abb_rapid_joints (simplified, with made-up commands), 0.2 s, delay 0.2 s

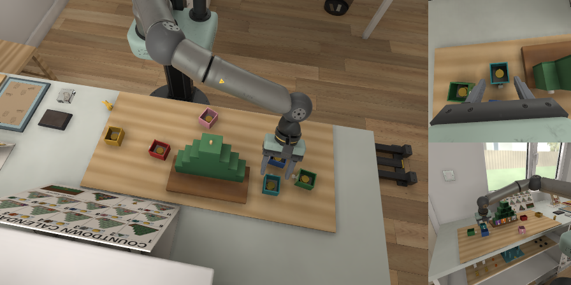R joints -21 75 67 71 -96 74 94, 541 510 69, 47 -1 -88, -1 -100 0, 63. Torso joints 475. Base. Camera 855 366 819, -45 -7 -89, -18 98 2
MoveAbsJ [-21.1,74.8,66.7,70.6,-96.3,74.3,93.9], v10, fine, tool0;
g_MoveTo 63.1;
Set_torso [475.3];
Set_base [0.0,0.0,0.0];

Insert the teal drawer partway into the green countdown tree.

MoveAbsJ [-21.7,76.9,64.4,70.4,-97.6,71.9,95.5], v80, fine, tool0;
Set_base [0.0,0.2,0.0];
